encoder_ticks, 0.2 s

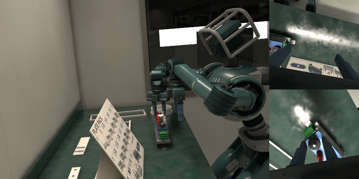R joints 99 31 -87 112 -80 94 -161, 386 -80 894, 0 0 -100, -89 46 0, 38. L joints 111 59 -80 126 -64 105 -108, 320 216 982, 0 0 -100, -1 100 0, 110. Torso joints 260. Base. Camera 461 1409 1365, 3 -98 -21, -100 -1 -8
3175,2405,1053,3324,1139,3114,214,38,3313,2717,1137,3483,1322,3245,822,110,260,0,0,2048

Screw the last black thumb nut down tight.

3175,2406,1053,3325,1139,3114,214,0,3312,2717,1137,3483,1322,3245,822,110,260,0,0,2048
